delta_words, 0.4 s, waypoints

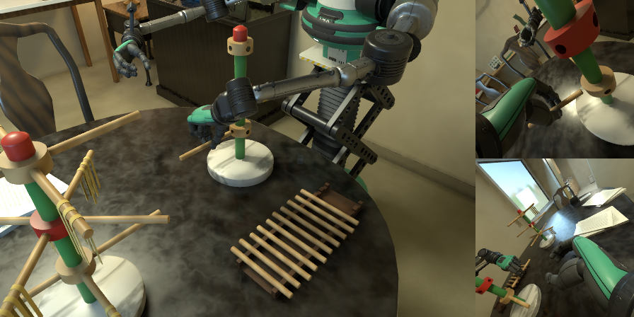R -287 407 956, 69 27 -68, -70 -1 -71, 30, tips 15 24 124, 24 69 126, 6 69 125, -10 40 67, -21 39 59. L -71 495 706, -10 99 10, 66 14 -74, 7, tips 15 -36 124, 23 -58 125, 6 -57 125, -10 -42 56, -22 -42 51. Base. Camera 627, 0 61 79, 100 0 0

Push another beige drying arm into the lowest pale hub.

R right 0 close 1t500500500i500499500m500500500r500500500l500500499 L right 6 away 6 tipaway 0 close 7t501489496i500504499m500506497r499499500l501501501 B500500500
